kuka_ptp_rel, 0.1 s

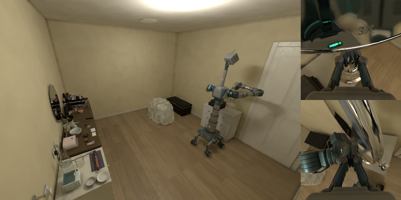R joints 103 43 -83 130 -119 61 -96, 467 -13 475, 63 54 -55, 41 -84 -35, 0. L joints 61 38 -64 120 -137 52 -147, 526 -9 341, 59 -65 -47, -74 -67 0, 13. Torso joints 428. Base. Camera -2128 -1133 1170, 47 79 -39, 86 -51 2

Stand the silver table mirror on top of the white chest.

R: PTP_REL {A1 -0.78, A2 0.46, A3 -0.20, A4 0.11, A5 -1.61, A6 -0.60, A7 0.40}
L: GRIP(0.4)
